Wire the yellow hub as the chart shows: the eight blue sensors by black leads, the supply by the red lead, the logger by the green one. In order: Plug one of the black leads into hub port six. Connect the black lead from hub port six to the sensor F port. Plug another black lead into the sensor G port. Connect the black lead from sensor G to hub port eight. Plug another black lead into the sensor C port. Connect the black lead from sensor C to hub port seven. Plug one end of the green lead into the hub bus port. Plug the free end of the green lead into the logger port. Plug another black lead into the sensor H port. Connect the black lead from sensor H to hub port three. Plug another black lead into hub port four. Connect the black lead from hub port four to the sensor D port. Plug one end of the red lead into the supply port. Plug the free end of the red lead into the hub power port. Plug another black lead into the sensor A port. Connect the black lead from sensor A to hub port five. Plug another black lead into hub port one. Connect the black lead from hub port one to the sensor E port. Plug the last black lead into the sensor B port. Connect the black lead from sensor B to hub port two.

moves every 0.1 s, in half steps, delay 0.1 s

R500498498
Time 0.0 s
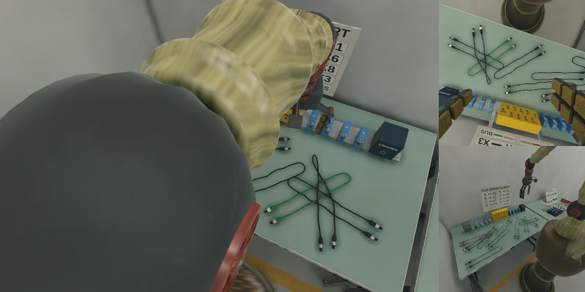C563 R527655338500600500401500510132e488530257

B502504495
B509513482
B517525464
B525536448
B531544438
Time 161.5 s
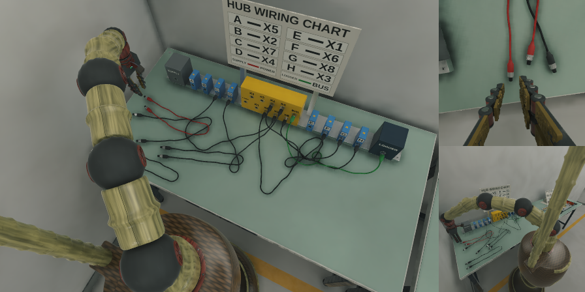C563 R387751451500600500447500415028e418632361

R530528480502506499500
R526538481
R518542488500502500500
R509538491
R503524496
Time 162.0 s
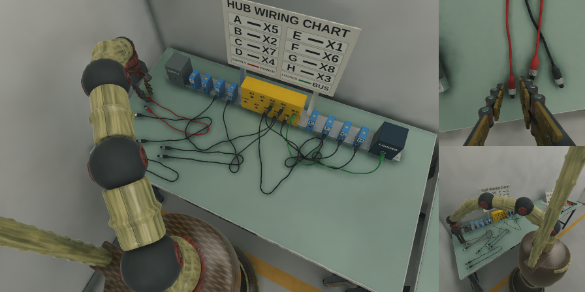C563 R393760447500600500444500417028e420633361

R501508497
hold
hold
hold
hold
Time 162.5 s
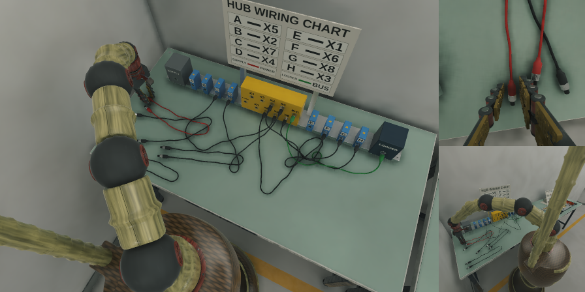C563 R393764447500600500444500417028e420635362

hold
R501496497500500500480
hold
hold
hold
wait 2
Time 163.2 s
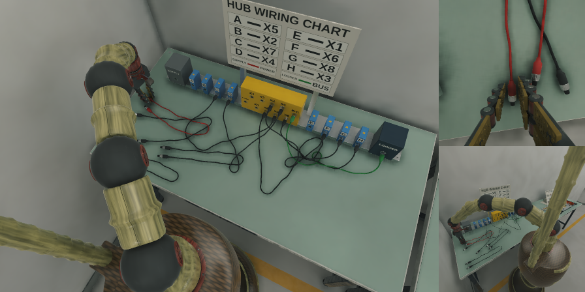C563 R393764447500600500444500417020e420636362

hold
hold
hold
hold
R501484497500504500500
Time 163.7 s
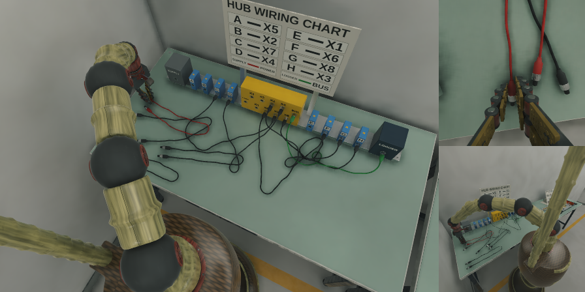C563 R393764447500600500444500417014e420636362

R501464497500510500500
R508442498501532502500
R520434499500562500500
R535436502500584500500
R551446507498594501500
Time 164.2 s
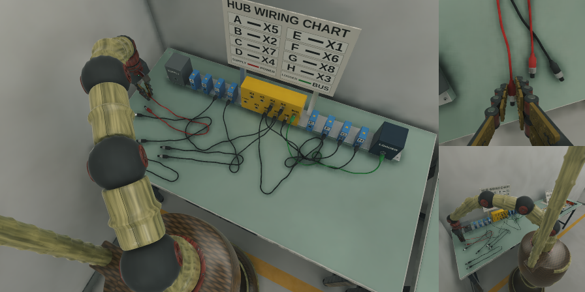C563 R395755447500600501426500432014e421629360

R564460509498596501500
R570470512500596500500
R571484514499596498500
R571496519500594500500
R559514521500574500500
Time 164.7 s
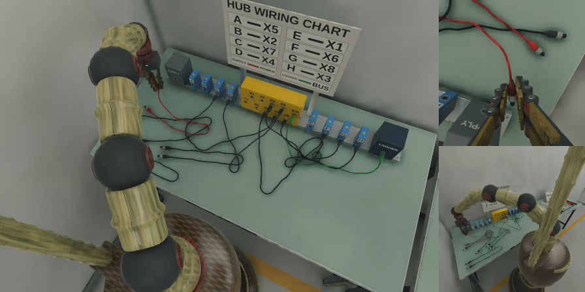C563 R411746451500600500401500511014e430623360

R539530522500538500500
R519532515502512499500
R507516505502502499500
hold
hold
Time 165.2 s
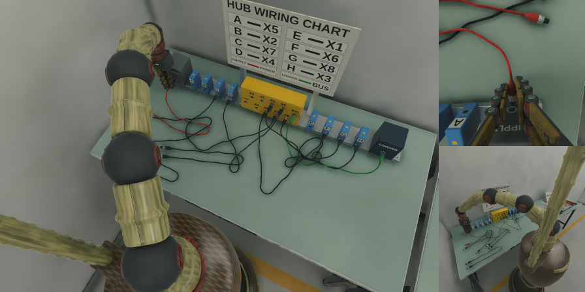C563 R419752456500600500410500544014e435630364

hold
hold
hold
hold
R501494497
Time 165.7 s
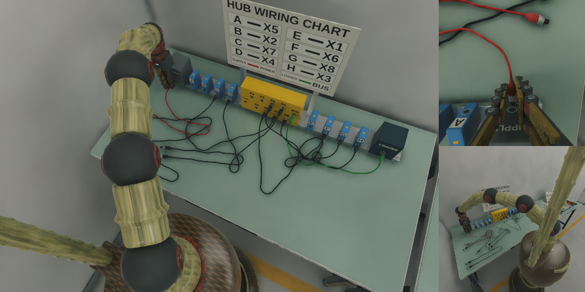C563 R420752456500600500410500544014e435630364

R504494500
R506496503
R508498507
R506496506
R505494504
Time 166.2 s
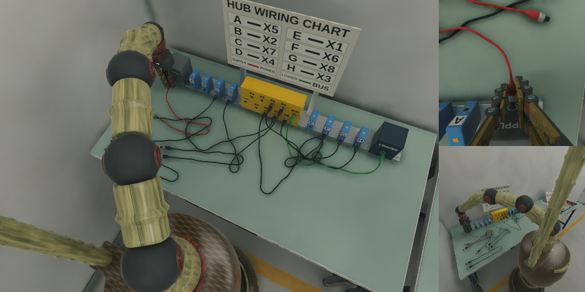C563 R420752457500600500410500544014e435631365

R504496503
R504496503
R505496504
R506496508
R507494510
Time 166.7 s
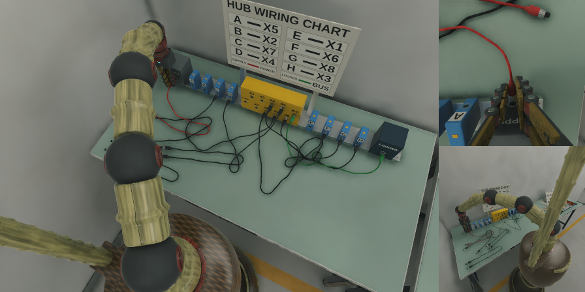C563 R421752458500600500410500544014e436633366

R507494512
R508492514
R509492518
R511492521
R510492519
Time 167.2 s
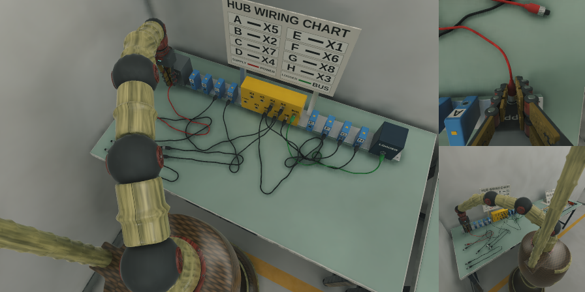C563 R422752460500600498410500544014e436636367

R501494497500500500500
R501492497502500499500
hold
hold
hold
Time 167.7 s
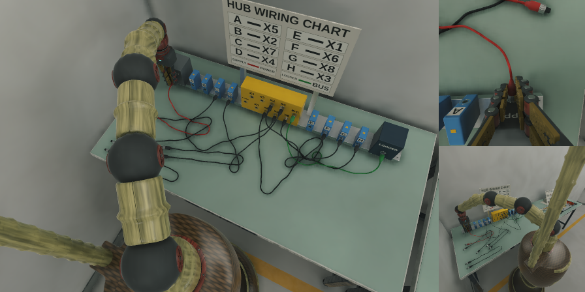C563 R422752460500600498410500544014e436636367

hold
R500490496504500500500
R499492494
hold
R499490494
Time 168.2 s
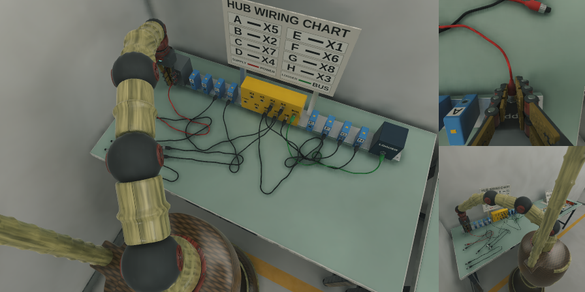C563 R422752460500600500410500543014e436634366

hold
hold
hold
R502494495
hold
hold
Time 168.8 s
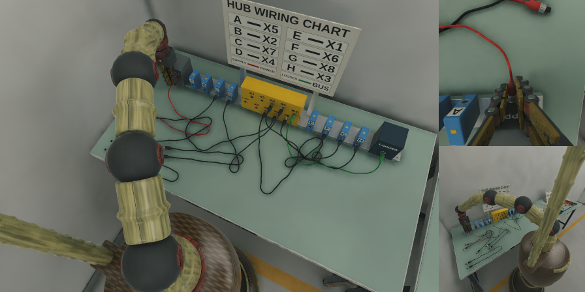C563 R422752460500600500410500543014e436633366

hold
R499494494500500500514
hold
hold
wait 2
R503498496
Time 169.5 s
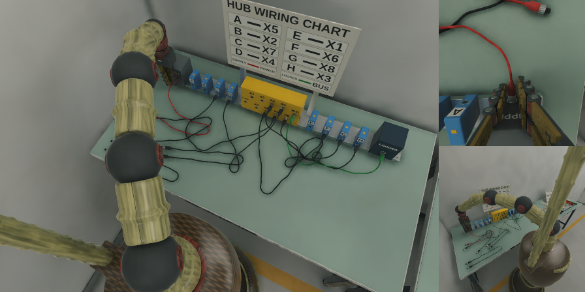C563 R422752460500600500410500543023e436633366

R503490496
R499470494
R489450483500488500500
R475438466500460500500
R456450451500436500500
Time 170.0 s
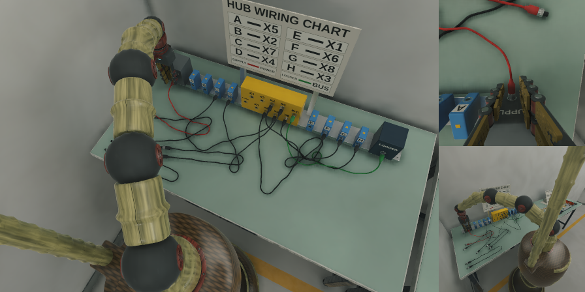C563 R422749460500600500410500543028e436629365

R436476444500420500500
R421506442499414498500
R418520444499412498500
R417522447500414500500
R423522446498418501500
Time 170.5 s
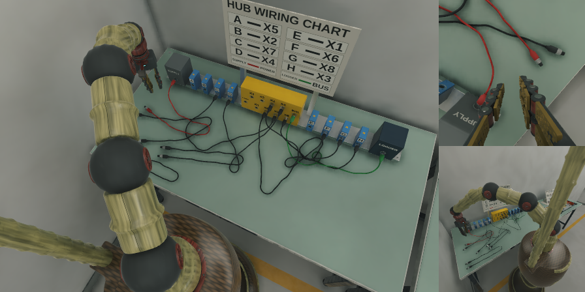C563 R404744446501600500404501474028e427619357

R433518452498426501500
R452516465501446502500
R470514478501466502500
R487506489498484501500
R498498496
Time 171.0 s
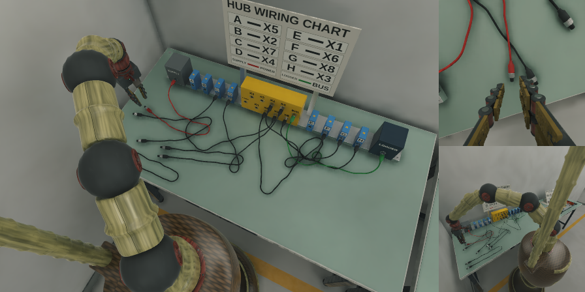C563 R389750436500600501433501426028e418618354

hold
hold
hold
hold
R500494496
hold
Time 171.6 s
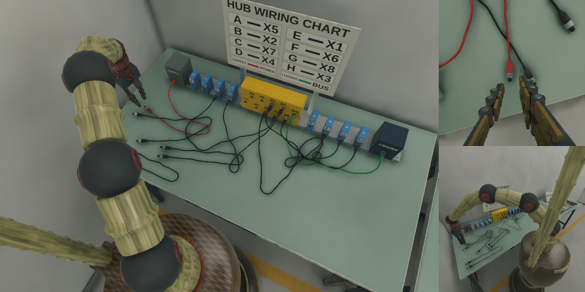C563 R389750436500600500434500425028e418619354

hold
hold
R508502494
R514510488502502499500
R525522482503504501500
R527530479501506502500
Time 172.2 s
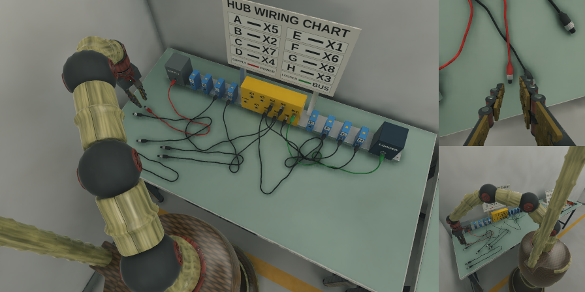C563 R390751435500600500434500425028e418619354

R526540481
R517542489500502500500
R510536493
R502526495
R501510497
